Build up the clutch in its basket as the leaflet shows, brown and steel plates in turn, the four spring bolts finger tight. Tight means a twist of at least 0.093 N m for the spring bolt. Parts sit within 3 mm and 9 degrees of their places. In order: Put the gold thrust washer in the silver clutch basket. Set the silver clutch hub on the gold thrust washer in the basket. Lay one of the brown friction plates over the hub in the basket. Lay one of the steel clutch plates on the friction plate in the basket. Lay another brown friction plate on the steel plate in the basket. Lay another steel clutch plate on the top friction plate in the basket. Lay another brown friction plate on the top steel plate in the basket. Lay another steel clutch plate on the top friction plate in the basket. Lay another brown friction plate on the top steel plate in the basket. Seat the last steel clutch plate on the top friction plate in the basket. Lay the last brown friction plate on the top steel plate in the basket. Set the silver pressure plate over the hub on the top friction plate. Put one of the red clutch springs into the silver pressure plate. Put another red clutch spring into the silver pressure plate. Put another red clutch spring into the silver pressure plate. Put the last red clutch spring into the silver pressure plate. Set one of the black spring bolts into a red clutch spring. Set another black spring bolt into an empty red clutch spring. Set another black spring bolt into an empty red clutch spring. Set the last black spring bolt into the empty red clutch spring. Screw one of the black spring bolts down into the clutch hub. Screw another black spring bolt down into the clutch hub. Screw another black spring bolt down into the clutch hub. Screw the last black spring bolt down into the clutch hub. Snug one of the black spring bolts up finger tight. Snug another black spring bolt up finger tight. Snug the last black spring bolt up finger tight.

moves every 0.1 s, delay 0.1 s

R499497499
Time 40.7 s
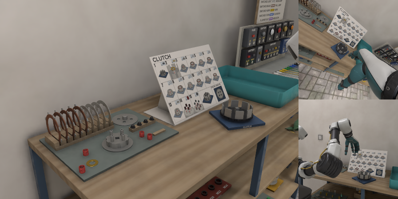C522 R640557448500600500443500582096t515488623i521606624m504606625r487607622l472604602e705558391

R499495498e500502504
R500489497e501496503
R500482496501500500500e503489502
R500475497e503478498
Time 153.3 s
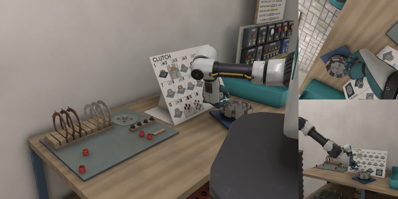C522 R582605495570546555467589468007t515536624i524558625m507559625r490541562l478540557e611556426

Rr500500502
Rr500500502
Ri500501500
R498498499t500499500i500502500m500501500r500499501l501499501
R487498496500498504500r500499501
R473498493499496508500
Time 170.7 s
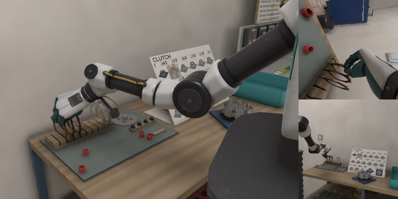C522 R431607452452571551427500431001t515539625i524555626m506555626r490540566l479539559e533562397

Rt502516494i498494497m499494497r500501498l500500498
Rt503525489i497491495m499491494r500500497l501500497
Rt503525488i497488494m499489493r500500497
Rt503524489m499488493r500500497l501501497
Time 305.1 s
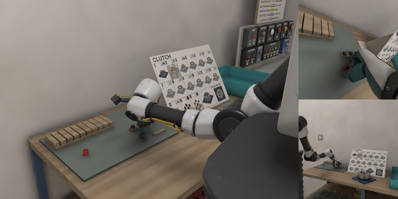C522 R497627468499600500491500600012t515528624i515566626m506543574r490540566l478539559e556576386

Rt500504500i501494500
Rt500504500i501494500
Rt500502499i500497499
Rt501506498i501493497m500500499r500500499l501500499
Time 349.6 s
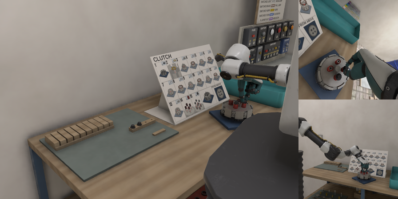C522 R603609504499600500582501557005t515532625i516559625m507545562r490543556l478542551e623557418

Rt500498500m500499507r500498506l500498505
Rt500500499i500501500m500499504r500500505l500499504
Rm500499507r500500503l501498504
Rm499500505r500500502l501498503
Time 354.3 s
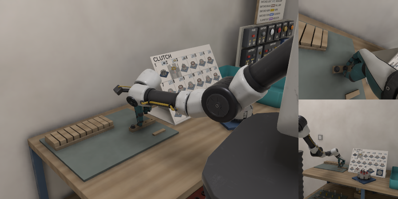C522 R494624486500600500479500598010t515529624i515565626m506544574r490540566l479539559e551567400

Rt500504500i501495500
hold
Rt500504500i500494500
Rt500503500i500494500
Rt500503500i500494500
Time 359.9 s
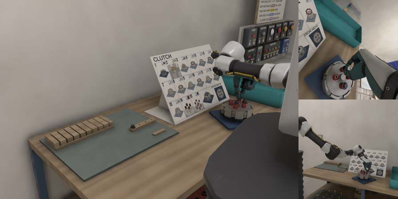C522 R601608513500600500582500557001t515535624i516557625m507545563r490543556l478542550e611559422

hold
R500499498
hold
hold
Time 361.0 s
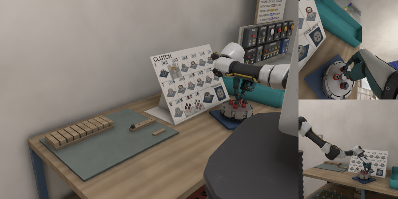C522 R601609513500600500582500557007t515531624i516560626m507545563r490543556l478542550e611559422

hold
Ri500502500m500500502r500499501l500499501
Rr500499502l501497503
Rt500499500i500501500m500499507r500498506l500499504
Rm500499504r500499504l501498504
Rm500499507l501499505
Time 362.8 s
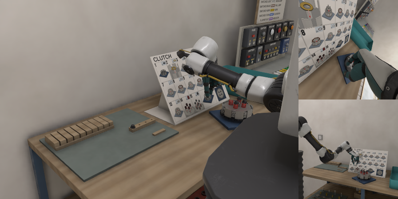C522 R562600498503600500553498585009t515530624i516564626m507543574r490540566l478539559e594571413

R436509472499482501500
R436508474499482501500
R435508476499481501500
R435509480499480501500
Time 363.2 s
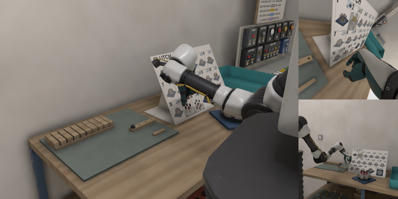C522 R535605488502600499530500595009t515530624i516564626m507543574r490540566l478539559e576576403

R436510484499479502500
R434510488500478502500
R435510493501477502500
R441510496501480502500
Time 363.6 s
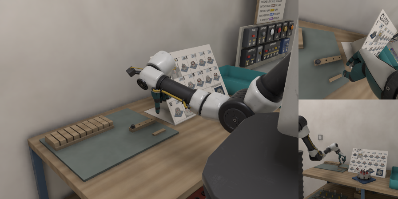C522 R509609481501600499501501600009t515530624i516564626m507543574r490540566l478539559e560573397

R452511497501483502500
R469513497501489501500
R487516498
R498513499500499501500
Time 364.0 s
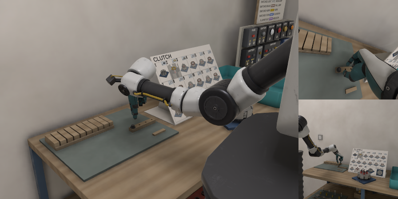C522 R488614480501600500477500597009t515530624i516564626m507543574r490540566l478539559e549567397

R502507499
hold
hold
hold
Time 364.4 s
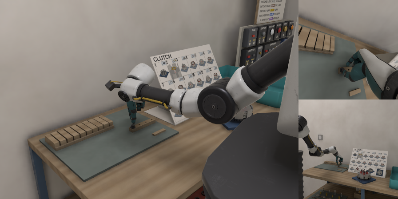C522 R488619480500600500476500597009t515530624i516564626m507543574r490540566l478539559e548566397

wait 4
R500505498501499500500i500501500
R500511497501497500500
R500514497
R500510498i499500500
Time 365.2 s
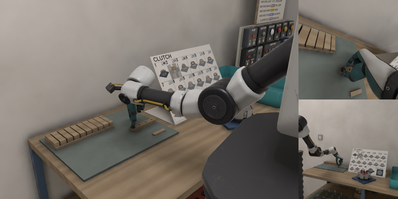C522 R488621480500600500474500597009t515530624i516564626m507543574r490540566l478539559e549567397

R500504499
hold
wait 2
Rt500504500i501494500
hold
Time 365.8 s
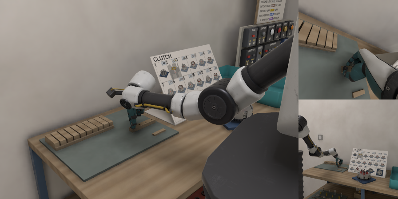C522 R487624480500600500473500596009t515530624i515564626m507543574r490540566l478539559e549567397

Ri501494500
Rt500503500i501494500
Rt500503500i501494500
Rt500501500i500496499
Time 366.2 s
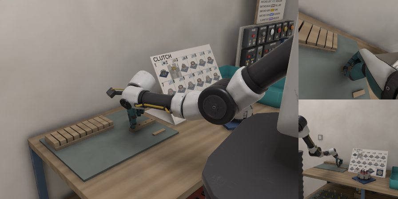C522 R487624480500600500473500596003t515533624i516558626m507543574r490540566l478539559e549567397

Rt500506498i501493497m500500498r500500498l500501499
Rt501511496i502490495m500500497r500500497l501500497
Rt501512496i502490496m500500497l501501497
Rt501512496i501489496m500500497r500500497
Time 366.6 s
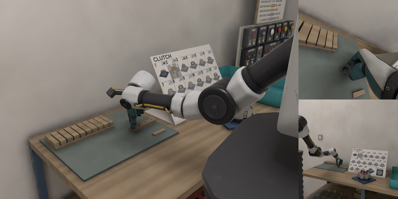C522 R487624480500600500473500596001t515534624i516556625m507544572r490540564l479539558e549567397

Rt501511497m500500497r500500497l501501498
Ri502488496m500500497r500500497l500500498
Rm500500497r500500497l500500498
hold
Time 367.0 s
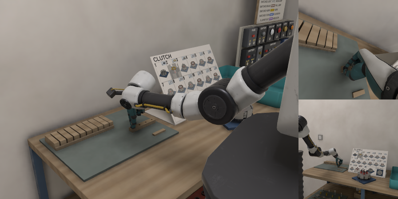C522 R487624480500600500473500596001t515534624i516556625m507544569r490540561l479540555e549567397

R500494499m500500497r500501497l500501498
R500488498
R501479498t502512497m500500497l500501498
R505474498500502500500m500501498r499501499
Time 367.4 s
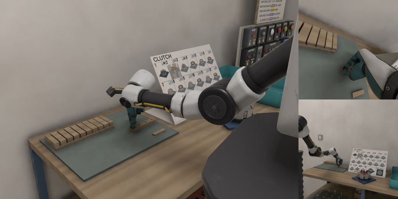C522 R487622480500600500473500596001t515534624i517556626m507544565r491541558l479541553e549567397

R524474501499509500500
R545479502499517500500
R561483502499522499500m500500499r500501499l500501499
R565485502499524500500
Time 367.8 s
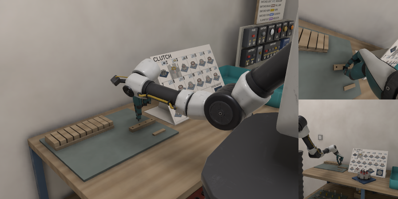C522 R496613480500600500485500599001t515534624i517556626m507545563r490541557l478541552e554571396

R567485505500525500500
R566485509500524500500
R565485515500523499500
R563485520500522499500
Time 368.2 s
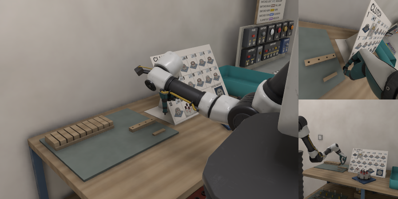C522 R523608482499600500518500598001t515534624i517556626m507545563r490542556l478542551e570577398

R561485524500522499500
R560484527500521499500
R559484529500521500500
R560484529500520500500
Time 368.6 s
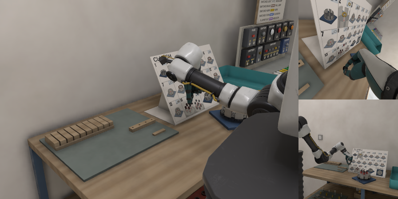C522 R547603492499600500546500589001t515534624i517556626m507545563r490542556l478542551e585574407

R560487527500520500500
R561491526500519500500
R559495523500518500500
R555499519500517499500
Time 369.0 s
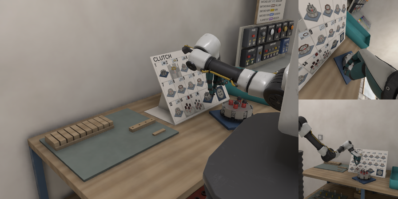C522 R572598503498600500569501572001t515534624i517556626m507545563r490542556l478542551e599566418

R543505514500513499500t503512496i501489496r500501500
R530511508500508499500
R514514503500504499500
R505513501
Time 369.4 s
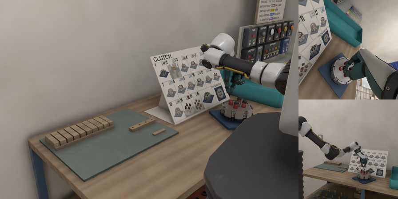C522 R590601510499600500581501558001t516535624i516556626m507545563r490543556l478542551e606560422

R500508500
hold
hold
hold
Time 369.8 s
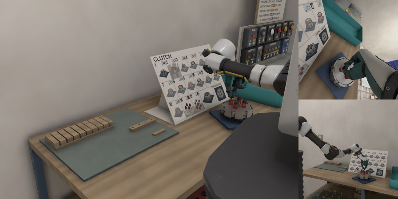C522 R592605511500600500582500557001t517535624i516557626m507545563r490543556l478542551e605561422

hold
Rt501511496
hold
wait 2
R500499499
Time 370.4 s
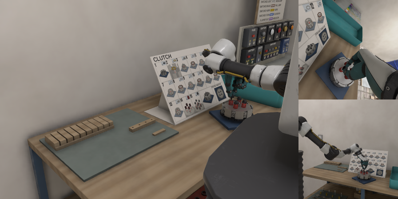C522 R592605511500600500582500557001t517535624i516556626m507545563r490543556l478542551e605561422

R500501499
R501503500
R501503500
R501503500501500500500
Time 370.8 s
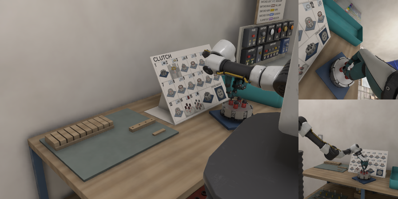C522 R592606511500600500582500557001t517535624i516556626m507545563r490543556l478542551e605561421

R500502499t500511496
R500503498
R500503498
R500503498
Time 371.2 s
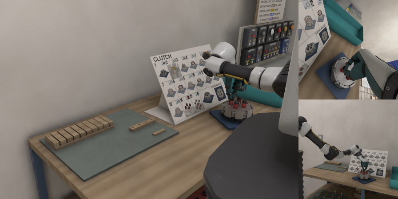C522 R592608511500600501582500557001t516534624i516556626m507545563r490543556l478542551e604562421

hold
R500498498
hold
R500498499
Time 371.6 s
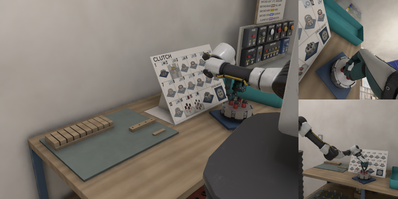C522 R592609511500600501582500557001t516534624i516556625m507545563r490543556l478542551e604562421

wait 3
Rt500506498i501494498
Rt500499500i500499500
Rt500498500i500502500
Rt500496500i499504500
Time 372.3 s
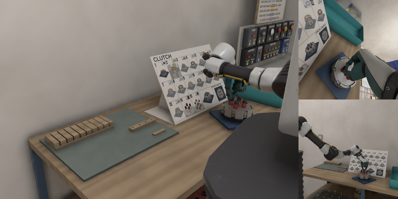C522 R592609511500600501582500557003t516533624i516557626m507545563r490543556l478542551e604562421

Ri499504500
Ri499504500m500500501
Rt500501500i500504500m500500502r500499502l500499501
Rt500501501m500499507r500498506l501498505
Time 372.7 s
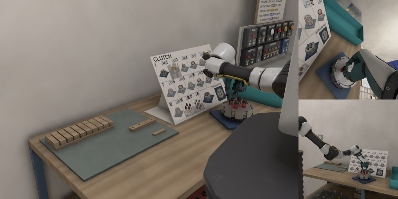C522 R592609511500600501582500557009t516529624i515561626m507545563r490543556l478542551e604562421

Ri500502500m500499505r500499504l500498504
Rt499500500m500498505r500497504l501498506
Rm500499504r500498504
Rl501499504
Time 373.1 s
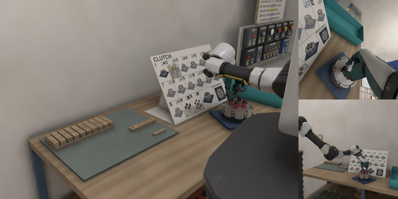C522 R592609511500600501582500557008t515530624i515564626m507543570r490540562l479539557e604562421

hold
R500496498m499500502r500501501l500500501
R500487498m499501502r500501501
R500477499r500501501
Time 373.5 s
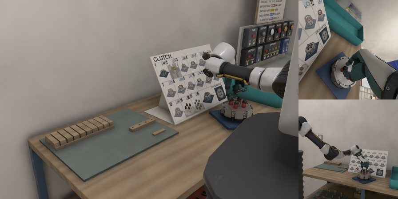C522 R592608511500600501582500557008t515530624i515564626m506542573r490540565l479539559e604562421

R501467500m500501501
R501464499
R500469498
R500478498
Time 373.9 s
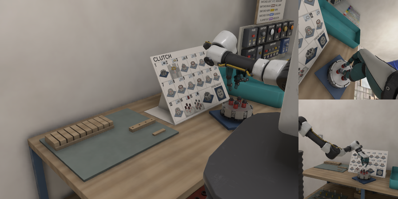C522 R592596511500600501582500557009t515530624i515564626m506543574r490540566l479539560e608559423

R500488499
hold
hold
hold
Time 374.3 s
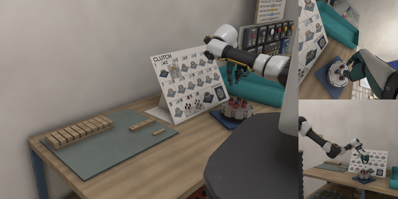C522 R592592511500600501582500557009t515530624i515564626m506543574r490540566l479539560e609557424

B500498499
B498494497
B496488494
B494481490
B493474487
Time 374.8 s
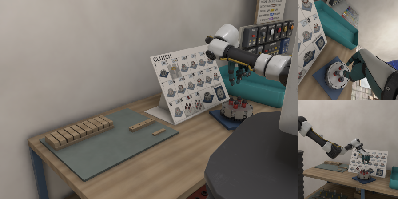C522 R595592512500600501582500557009t515530624i515564626m506543574r490540566l479539560e611557426

B491469484
B489464482
B488461480
B488460479
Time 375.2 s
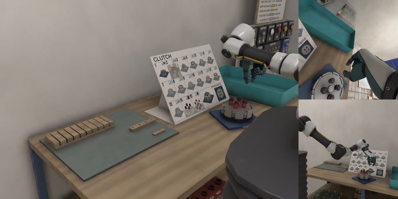C522 R614592519500600500585500553009t515530624i515564626m506543574r490540566l479539560e626557431

B488459479
B487459479
B488461480
B489463481
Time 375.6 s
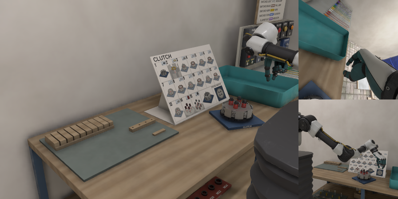C522 R640592526500600501588500548009t515530624i515564626m506543574r490540566l479539560e647557437

B491468483
B492473486
B493478488
B495484492
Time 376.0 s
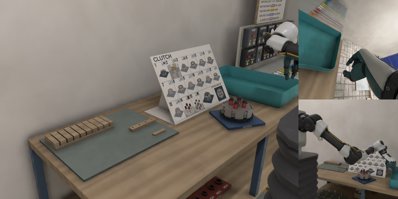C522 R662592530499600501590500543009t515530624i515564626m506543574r490540566l479539560e664557441

B498492495
hold
hold
hold
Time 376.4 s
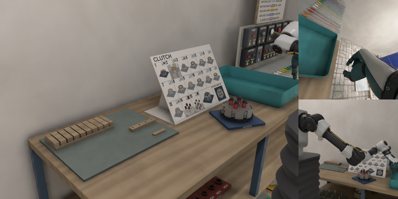C522 R669592531499600501591500542009t515530624i515564626m506543574r490540566l479539560e669557442

hold
hold
hold
hold
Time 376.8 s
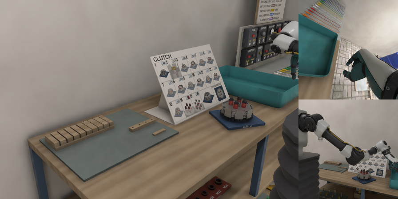C522 R668592531500600501591500542009t515530624i515564626m506543574r490540566l479539560e669557443

hold
hold
hold
R492499498496491501500
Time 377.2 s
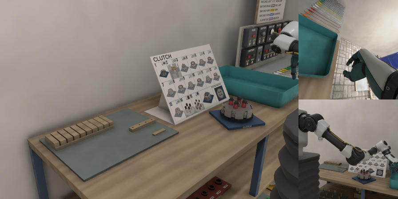C522 R668592531500600501591500542009t515530624i515564626m506543574r490540566l479539560e669557443

R483500498492480502500
R473501498488468502500
R466501497485460503500
R461501495485455504500
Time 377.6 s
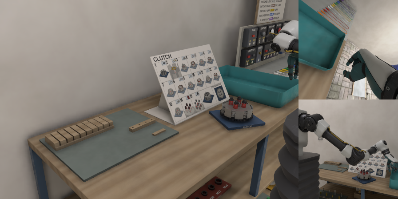C522 R662593530499600490578507562009t515530624i515564626m506543574r490540566l479539560e669557443

R459501494486453504500
R459502493487452505500
R459502493488452505500
R459502492490452506500
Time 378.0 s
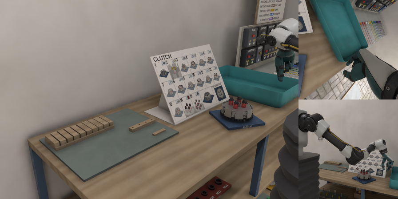C522 R646594528506596471525526593009t515530624i515564626m506543574r490540566l479539560e665557444

R460502491492452507500
R460501489493451508500
R461502488494452508500
R462502487495452509500
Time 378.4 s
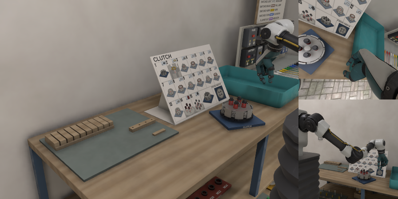C522 R631596525519593468460537584009t515530624i515564626m506543574r490540566l479539560e658557446

R463502487496452510500
R463501486497452511500
R463500485499452512500
R464500484500453513500
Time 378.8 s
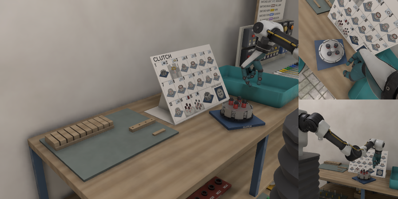C522 R615597520526594478412532536009t515530624i515564626m506543574r490540566l479539560e648556449

R465500483501453515500
R466500483501454516500
R469501484502456516500
R473503485503462514500
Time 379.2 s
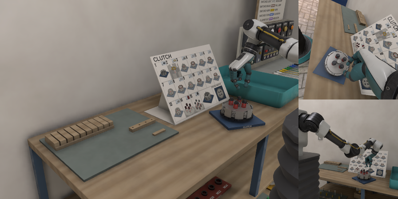C522 R601598515516598493404513474009t515530624i515564626m506543574r490540566l479539560e637552452

R480505488503471512500
R489509492502483507500
R497511496
R500509497500499501500
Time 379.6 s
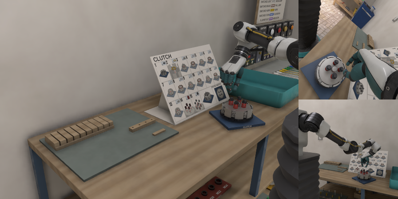C522 R592600511501600500422501438009t515530624i515564626m506543574r490540566l479539560e628548453

hold
hold
hold
hold
